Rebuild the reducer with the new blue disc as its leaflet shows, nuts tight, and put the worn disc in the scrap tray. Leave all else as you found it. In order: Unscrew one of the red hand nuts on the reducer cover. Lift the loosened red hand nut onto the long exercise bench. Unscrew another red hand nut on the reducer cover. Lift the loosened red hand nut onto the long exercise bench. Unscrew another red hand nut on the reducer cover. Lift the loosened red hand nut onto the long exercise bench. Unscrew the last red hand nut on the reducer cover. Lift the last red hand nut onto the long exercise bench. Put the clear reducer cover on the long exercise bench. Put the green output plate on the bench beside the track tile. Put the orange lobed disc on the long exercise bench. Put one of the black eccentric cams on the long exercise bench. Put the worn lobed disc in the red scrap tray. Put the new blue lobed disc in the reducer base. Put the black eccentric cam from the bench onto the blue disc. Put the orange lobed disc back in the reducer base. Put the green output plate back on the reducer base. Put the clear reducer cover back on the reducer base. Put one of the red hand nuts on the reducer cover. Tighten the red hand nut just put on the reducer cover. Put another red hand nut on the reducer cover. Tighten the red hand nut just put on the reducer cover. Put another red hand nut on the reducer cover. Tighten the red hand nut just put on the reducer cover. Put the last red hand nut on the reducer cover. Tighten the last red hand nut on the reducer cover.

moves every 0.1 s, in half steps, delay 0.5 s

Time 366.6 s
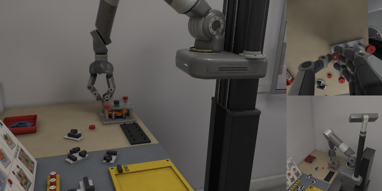C516 R453592565499600500598501479018t500483674i530508675m500524679r470509675e490452507

R507506502499508498500m500483495r500499500
hold
hold
R506504500t500507498m500487496
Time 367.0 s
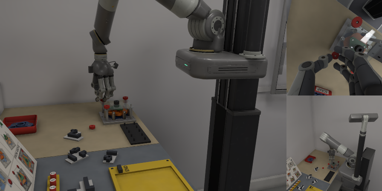C516 R453592565500600500564500423017t500483674i530507675m500523679r470508675e488459499

Rt500502499m500495499
R506502500t500499500i500501500m500501500r500501500
R506500500t500498500i500503500m500502500r500503500
R506490500t500497500i500504500m500503499r500505500
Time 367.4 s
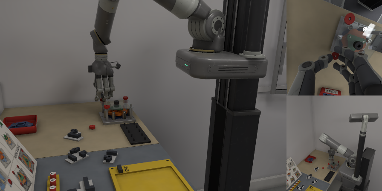C516 R453592565499600500553500415017t500483674i530507675m500524680r470507675e488460498

R504478499500496500500t500496500i500505500m500504499r500505500
R501464492500480500500t500490501i500515502m500506499r500515502
R498458483500460500500i500515502m500502499r500515502
R497468469500432500500i500513502
R497484457502406499500r500506501
R495494451502394499500t500498500i500503501m500499500r500503501
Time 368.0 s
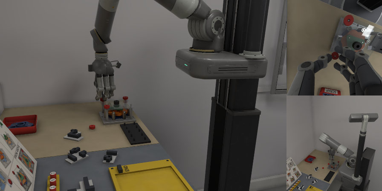C516 R454589565500600500554500416023t500480675i530511675m500526679r470511675e490458497

R495498451500392500500i500502501
R493500453499394498500m500499500
R493500453499394498500
R495500451500394500500
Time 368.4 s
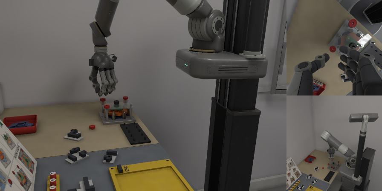C516 R453583559500600500588500452034t500472675i530526677m500529678r470526677e497448499

R496498450500394500500
R495498451498392501500
R493500453498392501500
R496504453500394500500
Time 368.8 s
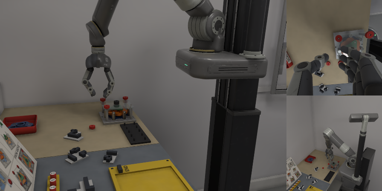C516 R452582550500600500597500523034t500471675i530527678m500528678r470527678e500442502

R495506451500394500500
R495514451499394498500
R495526454499396498500
R496548459500406500500
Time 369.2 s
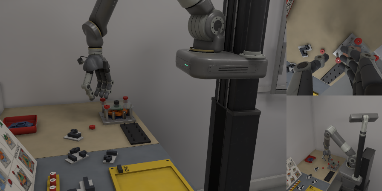C516 R451582537500600500539500592034t500471675i530527678m500528678r470527678e505435509

R497564463498420501500
R499568477498452501500
R501560492498482501500
R502536499
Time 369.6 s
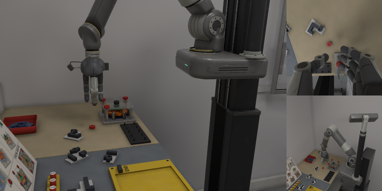C516 R450586527500600500460500592034t500471675i530527678m500528678r470527678e503435513

R500510500500500500500
hold
hold
R497526503t500499500i500501500r500501500
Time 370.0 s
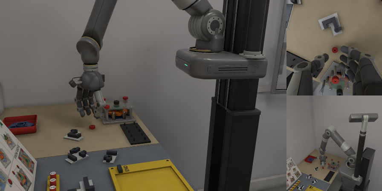C516 R449600521500600500427500568034t500471675i530527678m500528678r470527678e494443515

R494550502
R496546501
R499526498
R502510499
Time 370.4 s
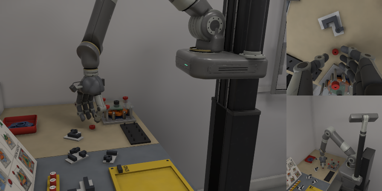C516 R449601521500600500427500568034t500471675i530527678m500528678r470527678e494444515

hold
hold
hold
Rt500503500i500496500m500496500r500496500
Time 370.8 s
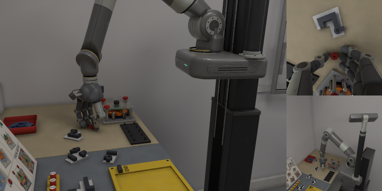C516 R449610521501600500427500568035t500470676i530528678m500528678r470528678e488450515

Rt500511500i500488500m500488500r500488500
Ri500488500m500488500r500488500
Rt500508500i500497500m500498500r500498500
Rt500501499i500500499m500499499r500500499
Rt500504498i500500499m500497498r500500499
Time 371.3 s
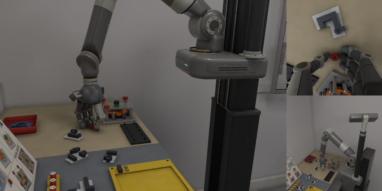C516 R449610521500600500427500568035t500470676i530528678m500528678r470528678e488451516

R500498500t500506497i500497498m500493497r500497498
R500490500r500497499
R500476500500496500500t500507498i500496499m500492498r500496499
R498456501500476500500
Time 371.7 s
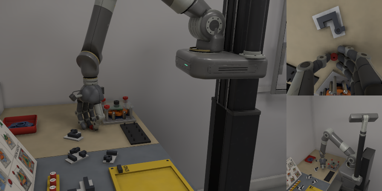C516 R449610521500600500427500568021t500477676i530518678m500521679r470518678e488451516

R498440501500452500500
R501432502500424500500m500491497
R503432500500400500500t500506498m500490497r500499500
R505436503500390500500
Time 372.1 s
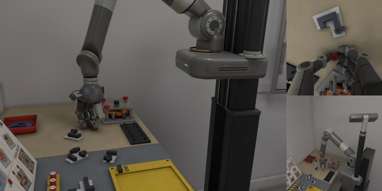C516 R449609521500600500427500568020t500478675i530517677m500522678r470517677e489450515

R512442508500388497500
R519454513500388497500
R527466519500388500500
R538476525500388500500
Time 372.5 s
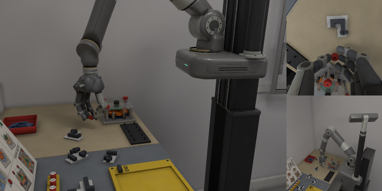C516 R449595522499600500404499529020t500480675i530515676m500522679r470515676e498438522

R547484530502388499500
R556494534500388497500
R557498535499388498500
R558500537500388500500
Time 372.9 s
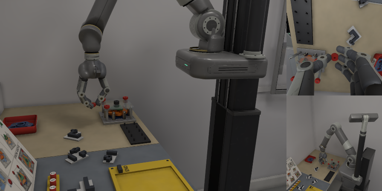C516 R451585523500600500411500455019t500480675i530515676m500522679r470514676e503432530

R560500538500390500500
R561500537500388500500
R561500537502388499500
R558500537502388499500
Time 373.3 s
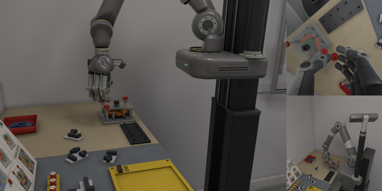C516 R463581530500600500487500401019t500480675i530515676m500522679r470514676e512426545

R557502535500390500500
R546508529500402500500
R533516519502422499500
R515532508500454497500
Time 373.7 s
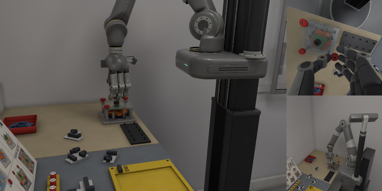C516 R476581539499600500567500426019t500480675i530515676m500522679r470514676e520423556

R504542502
R500528500500498500500
R500508500
hold
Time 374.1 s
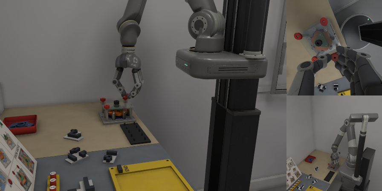C516 R487582546499600500600501495019t500480675i530515676m500522679r470514676e525423563

hold
hold
R501500502
R504502502m500489496
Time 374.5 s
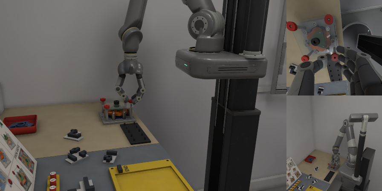C516 R488589546500600499600500509019t500480675i530515676m500522679r470514676e519427564

R503504500
R500504500
R500506500
R500506500
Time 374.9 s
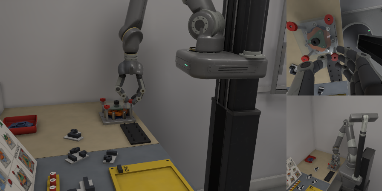C516 R488588546500600500600500509019t500480675i530515676m500522679r470514676e519427564

R500504500
R500504500
R500508500
R500510500
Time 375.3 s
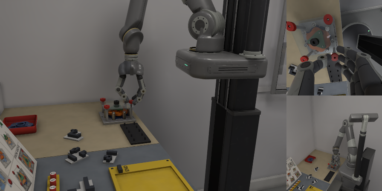C516 R489589547500600500600500509019t500479675i530515676m500522678r470514676e518427563

R500508500
hold
hold
R498500501500520500500t500507498i500499500r500499500
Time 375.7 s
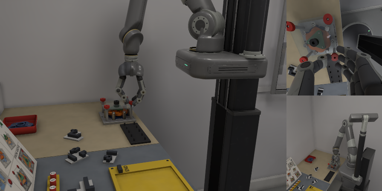C516 R489591547500600500600500509019t500479675i530515676m500522678r470514676e516428563

R497500500500544500500t500508497
R497500500500574500500m500489497
R498502501500600500500i500499500
R498502501500610500500
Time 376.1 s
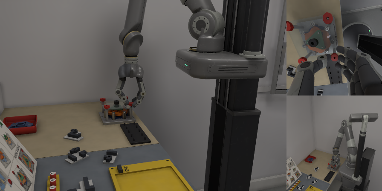C516 R489592546500600500600500509019t500479675i530515676m500521678r470514676e515429562

R500500503500612500500
R501500502500612500500
R501500502502612499500
R500502500502612499500t500507498
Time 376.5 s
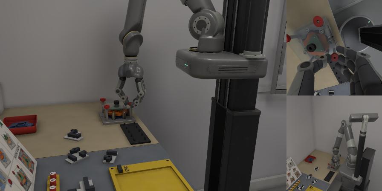C516 R489592547500600500597500476019t500479675i530514676m500521678r470513676e514428560

R500502500500612500500
R501500502500612500500
R501500502500612500500t500508498
R500502500500612500500
